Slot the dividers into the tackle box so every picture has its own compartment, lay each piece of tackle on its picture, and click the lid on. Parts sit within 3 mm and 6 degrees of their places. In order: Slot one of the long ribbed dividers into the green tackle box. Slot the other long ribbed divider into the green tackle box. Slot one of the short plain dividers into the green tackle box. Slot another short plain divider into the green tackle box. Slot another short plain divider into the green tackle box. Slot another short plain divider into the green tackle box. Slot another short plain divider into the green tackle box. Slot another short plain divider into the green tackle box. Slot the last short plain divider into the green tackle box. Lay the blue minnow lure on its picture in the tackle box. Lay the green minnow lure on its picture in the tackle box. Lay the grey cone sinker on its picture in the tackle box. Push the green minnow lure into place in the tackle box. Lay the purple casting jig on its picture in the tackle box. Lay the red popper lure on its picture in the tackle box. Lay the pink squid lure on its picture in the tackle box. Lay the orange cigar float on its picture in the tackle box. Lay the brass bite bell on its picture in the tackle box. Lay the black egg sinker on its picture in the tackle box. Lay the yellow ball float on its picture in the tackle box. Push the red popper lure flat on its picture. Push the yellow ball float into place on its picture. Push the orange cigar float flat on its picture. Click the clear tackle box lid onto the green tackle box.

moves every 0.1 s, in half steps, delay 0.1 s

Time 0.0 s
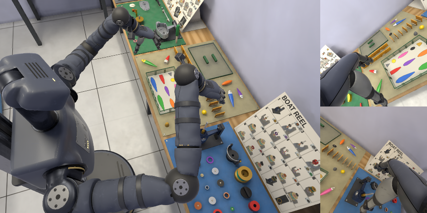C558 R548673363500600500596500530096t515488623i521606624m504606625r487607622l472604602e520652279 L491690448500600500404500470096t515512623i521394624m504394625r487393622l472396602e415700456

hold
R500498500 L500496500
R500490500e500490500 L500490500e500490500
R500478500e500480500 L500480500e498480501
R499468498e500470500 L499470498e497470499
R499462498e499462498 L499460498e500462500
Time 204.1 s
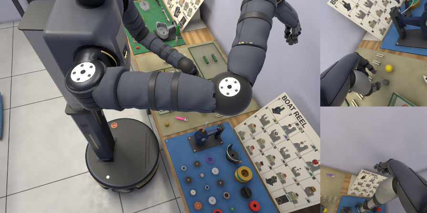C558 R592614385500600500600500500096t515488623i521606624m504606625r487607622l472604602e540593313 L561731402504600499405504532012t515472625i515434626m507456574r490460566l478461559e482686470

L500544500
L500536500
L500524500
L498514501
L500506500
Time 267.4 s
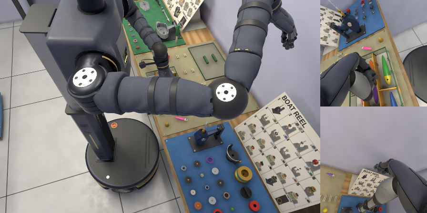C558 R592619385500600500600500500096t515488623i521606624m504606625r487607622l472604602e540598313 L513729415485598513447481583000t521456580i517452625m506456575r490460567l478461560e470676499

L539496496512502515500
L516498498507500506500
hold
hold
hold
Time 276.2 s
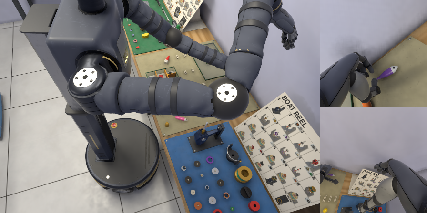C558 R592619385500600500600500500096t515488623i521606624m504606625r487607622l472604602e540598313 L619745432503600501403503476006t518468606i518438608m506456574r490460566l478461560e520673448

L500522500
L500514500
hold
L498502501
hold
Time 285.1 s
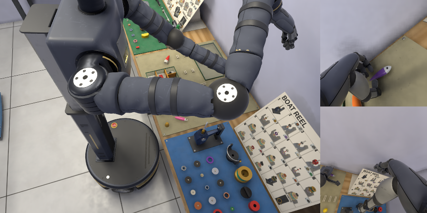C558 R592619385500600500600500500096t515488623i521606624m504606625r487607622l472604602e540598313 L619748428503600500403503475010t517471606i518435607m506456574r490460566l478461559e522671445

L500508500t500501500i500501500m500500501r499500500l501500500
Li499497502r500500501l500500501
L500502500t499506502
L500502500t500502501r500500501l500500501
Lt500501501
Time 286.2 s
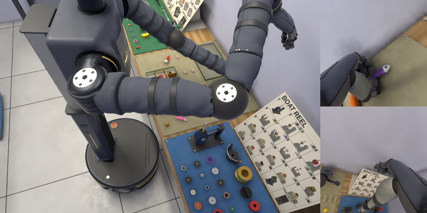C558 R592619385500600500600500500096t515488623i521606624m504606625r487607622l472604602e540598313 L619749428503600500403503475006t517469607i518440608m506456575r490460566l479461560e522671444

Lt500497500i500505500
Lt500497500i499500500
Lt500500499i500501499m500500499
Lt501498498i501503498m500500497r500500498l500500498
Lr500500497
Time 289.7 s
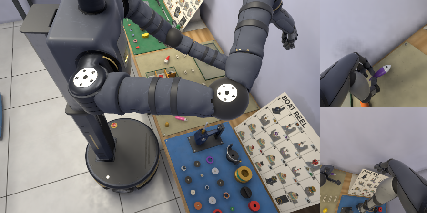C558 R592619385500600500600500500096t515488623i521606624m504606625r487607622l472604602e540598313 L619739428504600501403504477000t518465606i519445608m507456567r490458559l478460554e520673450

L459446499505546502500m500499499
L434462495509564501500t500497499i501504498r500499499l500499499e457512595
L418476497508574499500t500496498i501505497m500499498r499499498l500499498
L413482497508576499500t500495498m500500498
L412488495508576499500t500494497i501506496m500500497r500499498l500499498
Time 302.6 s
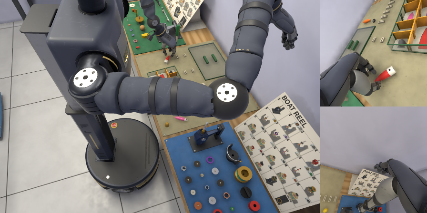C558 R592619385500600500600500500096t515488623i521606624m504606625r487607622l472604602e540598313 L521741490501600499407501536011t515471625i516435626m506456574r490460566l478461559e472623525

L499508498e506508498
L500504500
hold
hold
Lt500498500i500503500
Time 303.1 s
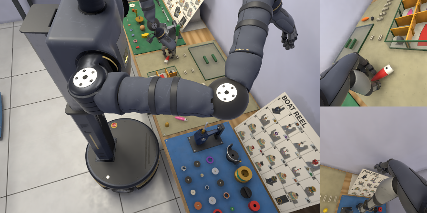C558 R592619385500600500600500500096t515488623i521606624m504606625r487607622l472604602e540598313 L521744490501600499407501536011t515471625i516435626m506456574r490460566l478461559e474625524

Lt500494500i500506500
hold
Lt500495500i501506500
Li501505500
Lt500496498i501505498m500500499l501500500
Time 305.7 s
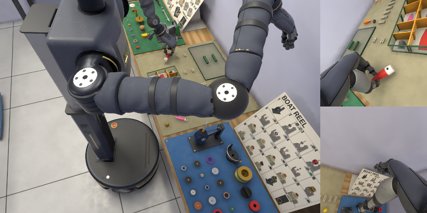C558 R592619385500600500600500500096t515488623i521606624m504606625r487607622l472604602e540598313 L521739490501600500407501536002t515466625i516443626m506455562r490458556l478458551e469622525

L501468497500504500500
L509464484499522498500
L517468466501542497500
L526474450504560499500
L532482437504572499500e533512496
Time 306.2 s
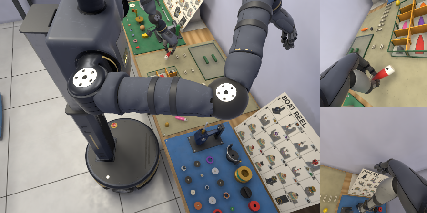C558 R592619385500600500600500500096t515488623i521606624m504606625r487607622l472604602e540598313 L523732487502600500414502550002t515466625i516443626m506455562r490458556l478458551e464620526

Re503504501 L534484432503576497500e543522494
R500500500 L532484428500576496500
L529488425502578495500
L531488424502576493500
L526490428500574496500
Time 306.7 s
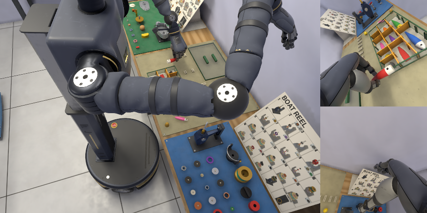C558 R592619385500600500600500500096t515488623i521606624m504606625r487607622l472604602e540598313 L532728467507600500472502596002t515466625i516443626m506455562r490458556l478458551e480627523

L521492426499574496500
L512492425498574494500
L500494427500576494500e578516464
L474496442499576496500
L450498459499574496500
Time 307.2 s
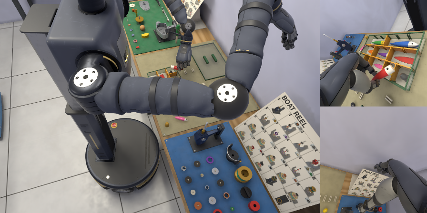C558 R592619385500600500600500500096t515488623i521606624m504606625r487607622l472604602e540598313 L535726449510599494534502594002t515466625i516443626m506455562r490458556l478458551e496632516

L432500485497574497500t502488497r499499500
L427502504497574497500
L434502512495564498500
L448502509496552500500
L466502500498536501500
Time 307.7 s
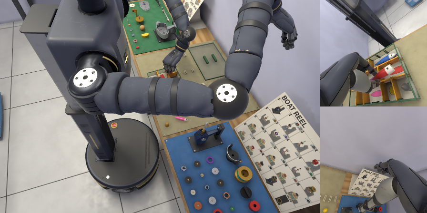C558 R592619385500600500600500500096t515488623i521606624m504606625r487607622l472604602e540598313 L519726445507599485585502552002t516466625i516442626m506455562r490457556l478458551e502633513

L480500493500524500500
L491500493
hold
hold
L500500500500500500500
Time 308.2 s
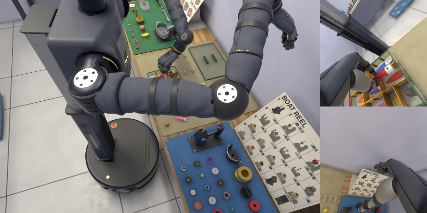C558 R592619385500600500600500500096t515488623i521606624m504606625r487607622l472604602e540598313 L514726444504599483594502534002t516466625i516442626m506455562r489457556l478458551e504634512

L500502500497500499500
L500512500487500494500
L499524503477498491500
L497538503479498491500
L497546503489500493500
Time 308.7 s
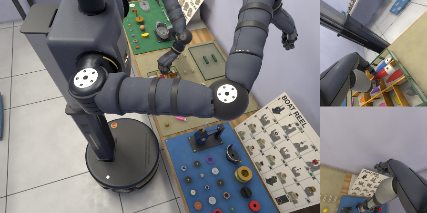C558 R592619385500600500600500500096t515488623i521606624m504606625r487607622l472604602e540598313 L514729444507597475594502534002t516466625i516442626m506455562r489457556l478458551e501635513

L500542500
L502532499
L499520498e510506492
L499512498
hold
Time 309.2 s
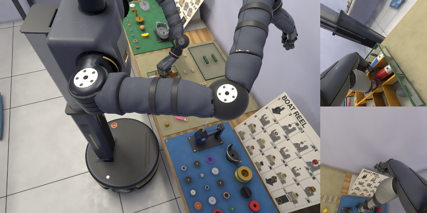C558 R592619385500600500600500500096t515488623i521606624m504606625r487607622l472604602e540598313 L514739444510595470594501534002t516466625i516442626m506455562r489457556l478458551e501640511

L499502503
hold
L500500500
Lt500491497i501508498
Lt500497499i500503499
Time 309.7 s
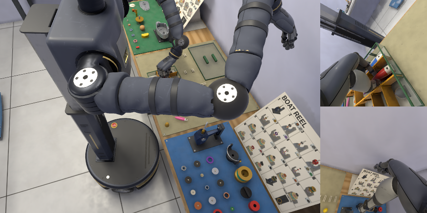C558 R592619385500600500600500500096t515488623i521606624m504606625r487607622l472604602e540598313 L514739444510595470594501534002t516466625i516442626m506455562r489457556l478458551e501640511

Lt500501500i500499500
Lt500502500i500498499
Lt501503500i500497500
Lt500503500
Li499496501
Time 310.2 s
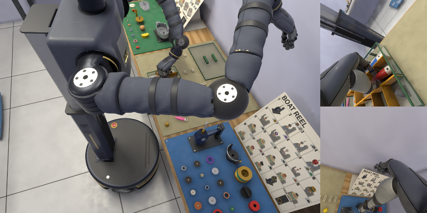C558 R592619385500600500600500500096t515488623i521606624m504606625r487607622l472604602e540598313 L514739444510595470594501534005t516468625i516441625m506455562r489457556l478458551e501640511

Lt500503500i499495500
Lt500503500
Lt500504500i499494500
L500498500i499493501
L500486500t500505501i498492502
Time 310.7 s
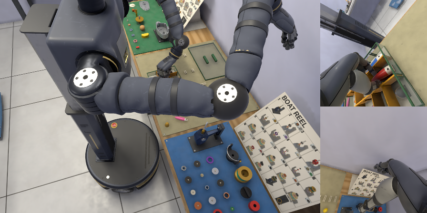C558 R592619385500600500600500500096t515488623i521606624m504606625r487607622l472604602e540598313 L514739444510595470594501534005t516468624i516442624m506455562r489457556l478458551e501640511

L500472496500498500500t499501500i499494501m500502512r501502510l501503508
L506456481503488501500t500493499i501504499m500502511r501502509l501502508
L513448461507478502500t500488497i501511497m500500505r500501504l501501503
L524458429510466505500t500499500i500502500m500499503r500500503l500500503
L533472400513458506500t500499500i500499500r500500501l500500501
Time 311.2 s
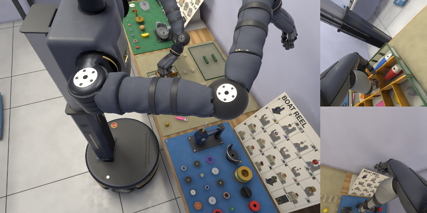C558 R592619385500600500600500500096t515488623i521606624m504606625r487607622l472604602e540598313 L516730439512596475589500545000t516463623i516442624m506456571r490459564l479461557e503636511

L536484386514454508500t499505502i499496502m500500502r500500502
L538490385512452510500t500503501m500500502r500500501l500500501e574512436
L538496387511450511500
L538500387511450511500
L538502387509452512500
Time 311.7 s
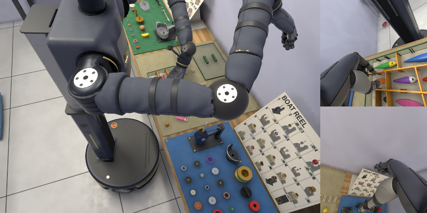C558 R592619385500600500600500500096t515488623i521606624m504606625r487607622l472604602e540598313 L525727412511599491566500575006t515468625i515438626m507457574r490459566l478461560e518639498

L539502389509452512500
L535502401506458511500
L530502420505466509500
L520504445502476506500
L513502467501484504500
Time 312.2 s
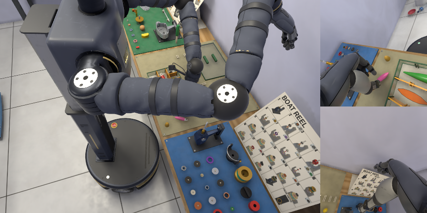C558 R592619385500600500600500500096t515488623i521606624m504606625r487607622l472604602e540598314 L535727384501600502530498595006t515468625i515438626m507457575r490459566l478461560e533643474

L505502485
Le504494494
hold
hold
hold
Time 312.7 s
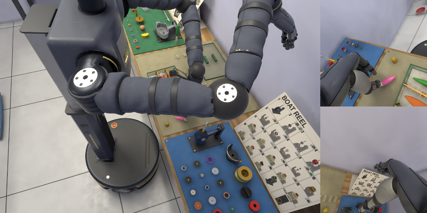C558 R592619385500600500600500500096t515488623i521606624m504606625r487607622l472604602e540598313 L536728381500600502525498597006t515468625i515438626m507457575r490459566l478461560e534643472

Le515470488
Le529442470
L501498497e533428462
Le528436455
Le521442460
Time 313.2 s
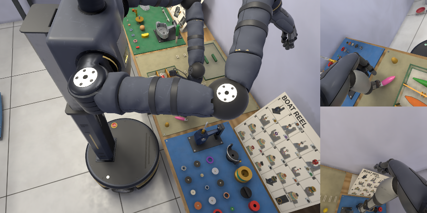C558 R592619385500600500600500500096t515488623i521606624m504606625r487607622l472604602e540598313 L536728381500600502525498597006t515468625i515438626m507457575r490459566l478461560e540630464

Le516454462
Le512462463
Le508468471
L501500502e505476479
Le504484481
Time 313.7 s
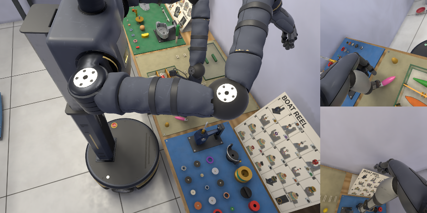C558 R592619385500600500600500500096t515488623i521606624m504606625r487607622l472604602e540598314 L536728381500600502525498597006t515468625i515438626m507457575r490459566l478461560e542621457

Le504484481
Le503488480
Le503484484
hold
L498500501500498500500e502492489
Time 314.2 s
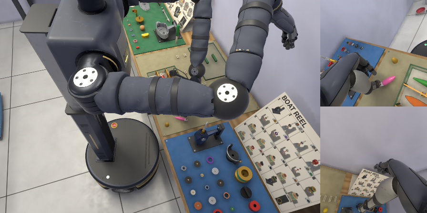C558 R592619385500600500600500500096t515488623i521606624m504606625r487607622l472604602e540598313 L536728381500600502525498597006t515468625i515438626m507457575r490459566l478461560e543617452

Le503490486
hold
hold
hold
L491508504t500504500i500497500
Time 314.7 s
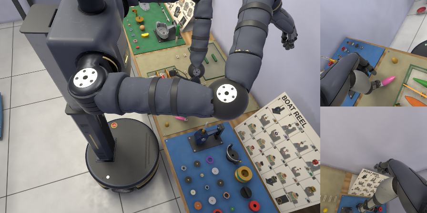C558 R592619385500600500600500500096t515488623i521606624m504606625r487607622l472604602e540598313 L536728381500600502524498597006t515468625i515438626m507457575r490459566l478461560e543615450

L481518505
L475532507
L477540507
L487548505
L494550502
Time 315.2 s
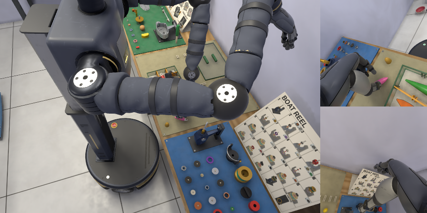C558 R592619385500600500600500500096t515488623i521606624m504606625r487607622l472604602e540598313 L531736383500600502524498597011t515472625i515435626m507456575r490459566l478461560e543624451

L498542501
L499532498
L499522498
L498514501
L500506500
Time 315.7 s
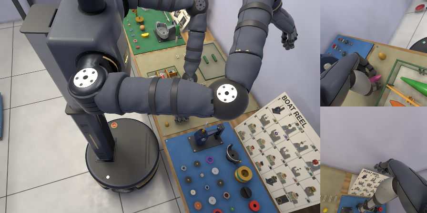C558 R592619385500600500600500500096t515488623i521606624m504606625r487607622l472604602e540598313 L530744382500600502524498597011t515472625i515436626m507456575r490459566l478461560e542631450

Li500498500
hold
Li499497500
Lt500494500i500503500
hold
Lt500494500
Lt500494500i500505500
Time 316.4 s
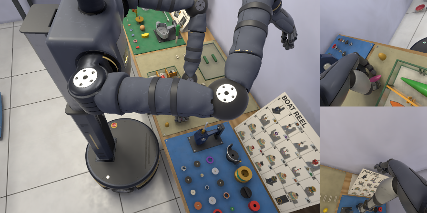C558 R592619385500600500600500500096t515488623i521606624m504606625r487607622l472604602e540598313 L530744382500600501524499597006t515467625i515437626m507456575r490459566l478461560e542632451

Lt500495500
Lt500494500i501506500
Lt500496498i501504498m500500499
Lt500493497i501508497m500500497r500500497l501500497
hold
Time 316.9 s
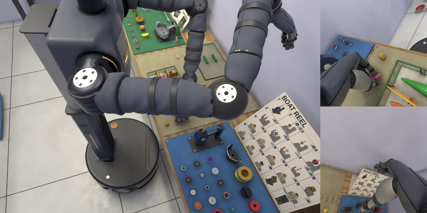C558 R592619385500600500600500500096t515488623i521606624m504606625r487607622l472604602e540598313 L530744382500600501524499597001t515464625i515438626m507456574r490459566l478461560e542632451

Lt501493498i502510498m500500497
Lm500500497r500500497l500500497
Lm500500497
Li501510497m500500497r500500497
Lm500500497r500499497l500499498
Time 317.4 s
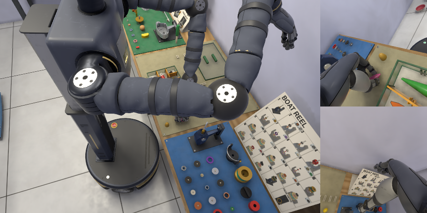C558 R592619385500600500600500500096t515488623i521606624m504606625r487607622l472604602e540598313 L531744382500600501524499597000t515463624i516438626m507456570r490460561l479461555e542632451

hold
Lm500500497
hold
hold
L500502506
L500496506
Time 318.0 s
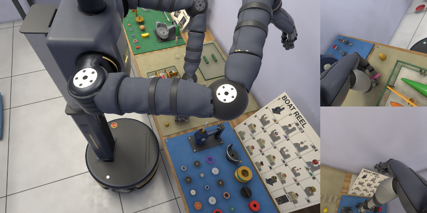C558 R592619385500600500600500500096t515488623i521606624m504606625r487607622l472604602e540598313 L530744382500600501524499597000t515463624i515439626m507456565r490459559l479460553e542632451

L501490504
L500484500t501495499i501507498m500500501l500499500
L499482498r499500501
L499480498m500500502l500500501
hold
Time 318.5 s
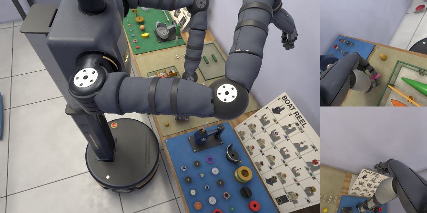C558 R592619385500600500600500500096t515488623i521606624m504606625r487607622l472604602e540598313 L531741383500600502524498597001t515464625i516440626m507456566r490459559l478459553e542629451

hold
hold
L500482500
L501466502500496500500
L502458506500478500500
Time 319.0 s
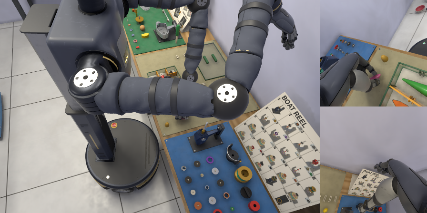C558 R592619385500600500600500500096t515488623i521606624m504606625r487607622l472604602e540598313 L530739383500600502524498597001t515464625i516440626m507456567r490459560l478460554e543626451

L501460513501456502500
L502464529500440504500
L506468545500430504500
L508476555499424503500e476516599
L509484557499422503500t502493498e457552623
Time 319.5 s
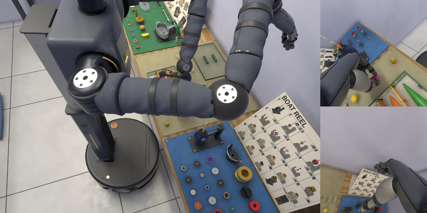C558 R592619385500600500600500500096t515488623i521606624m504606625r487607622l472604602e540598313 L531728388497600501482498598001t515464625i516440626m507456567r490459560l478460554e542618461

L506492562500424504500t502492498i501507498e435582632
L506496562499424503500i501508498m500500499r500499499e418596621
L507498564499424503500l501500499e417584596
L507500564497424503500t501492498e431560565
L508502561496424501500m500500499r500500499e447542541
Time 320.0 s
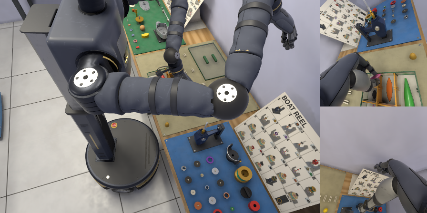C558 R592619385500600500600500500096t515488623i521606624m504606625r487607622l472604602e540598313 L533726404494600496422498562000t516463625i516440626m507456567r490458559l478460554e524637492

L509502558497424499500e459538526
L507502557497424499500e464536518
L507504557497426499500e470532511
L506504549497434499500e479526506
L505502541497446499500e485518501
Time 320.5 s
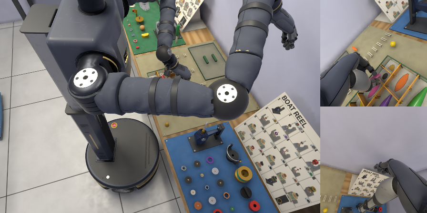C558 R592619385500600500600500500096t515488623i521606624m504606625r487607622l472604602e540598313 L535726422499599490400498491000t516463625i516440626m507456566r490458559l479460553e511648500

L504500526497462499500
L502502516500476500500t500493498i501507498
Lt500495498i501506498m499500501
L501500502500498500500r500500501l500500501
Lm500500502
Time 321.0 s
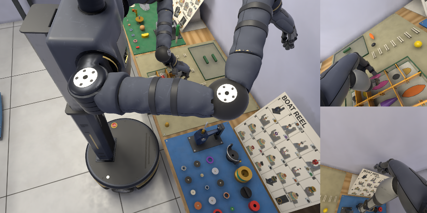C558 R592619385500600500600500500096t515488623i521606624m504606625r487607622l472604602e540598313 L536727428502599489406498466000t515463625i516440626m507456566r490458559l479460553e510650500

Lt501494498
L499502498499500498500
L496510506492502497500
L492522512485502495500
L493536511487502494500
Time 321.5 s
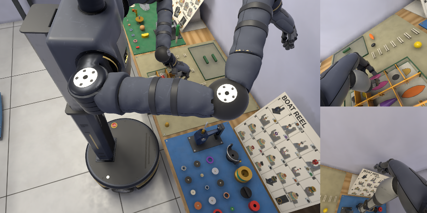C558 R592619385500600500600500500096t515488623i521606624m504606625r487607622l472604602e540598313 L536727428503599486406498466001t515464625i516440626m507456568r490458560l478460554e508650501

L496544506492502497500
L499542503e496514495
L500532500497500499500e502510493
L502522499
L500512500
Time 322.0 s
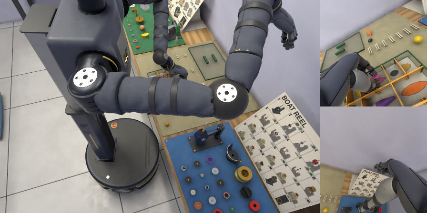C558 R592619385500600500600500500096t515488623i521606624m504606625r487607622l472604602e540598313 L535737429505598479405498467001t515464625i516440626m507456568r490458560l478460554e505653502

L498506501
hold
hold
L502500499
Lt500495499i500503499r500500501
Lt500498500i500501500r500500501
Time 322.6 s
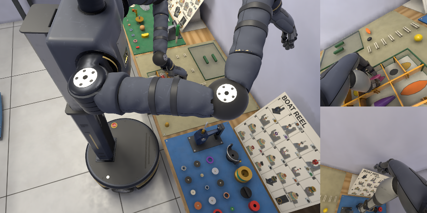C558 R592619385500600500600500500096t515488623i521606624m504606625r487607622l472604602e540598313 L535739429506598479405499467001t515464625i516441625m507456568r490458560l478460554e505654502

Lt500501500i500499500r500500499
Lt500502500i500497500r500500499
Lt500502500
hold
Li499495501
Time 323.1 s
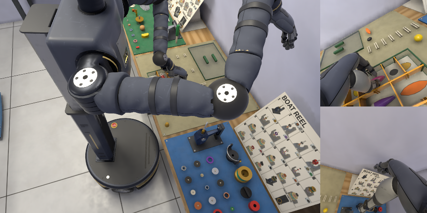C558 R592619385500600500600500500096t515488623i521606624m504606625r487607622l472604602e540598313 L535739429506598479405499467002t515466625i516442625m507456568r490458559l478460554e505654502

hold
Li499494501
Li499494501
L501498502i499494501
L501484502i499494501
L507468502501502502500
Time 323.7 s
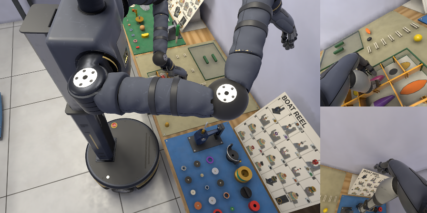C558 R592619385500600500600500500096t515488623i521606624m504606625r487607622l472604602e540598313 L535739429506598479405499468004t515467625i516439625m507456568r490458559l478460554e505654502

L527456503504518509500t500502499i500501500m500500502r500500502l500500501
L554452507506538517500i500503500m500501503r500502503l500500502e525426521
L589464513510556522500t500501500i500504500m499500505r500502503l500500503e541408512
L616478518515566522500m499501503r500502503e562404487
L630484517517572517500m500500502r500500502
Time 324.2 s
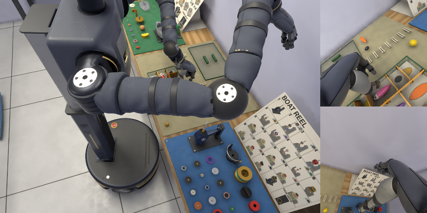C558 R592619385500600500600500500096t515488623i521606624m504606625r487607622l472604602e540598313 L545729431491598485401489491007t515469624i515437626m507457571r490460562l478460556e509640506

L629488518517572511500m500500502r500500502l500500502
L615494516515564499500
L599496514512556491500r500500502e557452436
L583500516508552488500l501501501e549458437
L571498514503544486500r500499501l501501501e532476454
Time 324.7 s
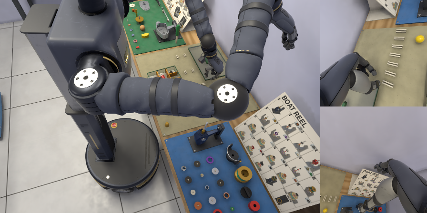C558 R592619385500600500600500500096t515488623i521606624m504606625r487607622l472604602e540598313 L577727437483598508414481547006t515468625i515439626m506457574r490460565l478460559e528621492

L560500511501536485500e511512483
L555502509499532485500e491546510
L551504511499530487500e478568521
L552502514497532486500e475582518
L557502515494536485500e472592506
